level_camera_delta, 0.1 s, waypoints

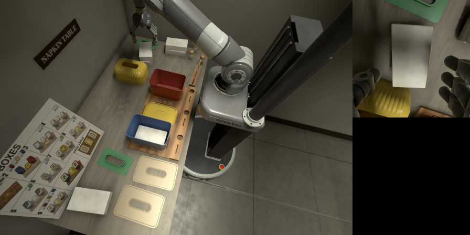R -165 682 952, 1 100 -1, 99 -1 10, 105, tips 0 -65 176, 30 63 178, 0 63 178, -30 63 178. Base. Camera 836, 6 88 48, 100 -7 0

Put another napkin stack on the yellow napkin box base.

R499524505501500501501t500500500m500500500r500500500 B500500499
